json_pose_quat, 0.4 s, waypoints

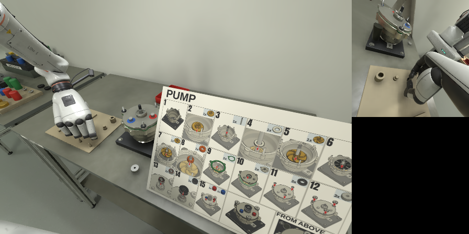R 515 211 871, -4 -4 -100, -71 -71 6, 1, tips 25 49 154, 26 80 157, 10 62 91, -14 59 81, -31 59 74. Camera 136 -216 1321, 76 17 -63, 18 -98 -5
{"arm": {"position": [0.515, 0.211, 0.871], "rotation": [0.029, 0.923, -0.383, -0.012], "gripper": 0.001, "thumb": [0.025, 0.049, 0.154], "index": [0.026, 0.080, 0.157], "middle": [0.010, 0.062, 0.091], "ring": [-0.014, 0.059, 0.081], "little": [-0.031, 0.059, 0.074]}}

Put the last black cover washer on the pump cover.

{"arm": {"position": [0.515, 0.211, 0.874], "gripper": 0.000, "thumb": [0.025, 0.053, 0.153], "index": [0.027, 0.075, 0.155], "middle": [0.010, 0.064, 0.089], "ring": [-0.015, 0.061, 0.079], "little": [-0.031, 0.060, 0.073]}}
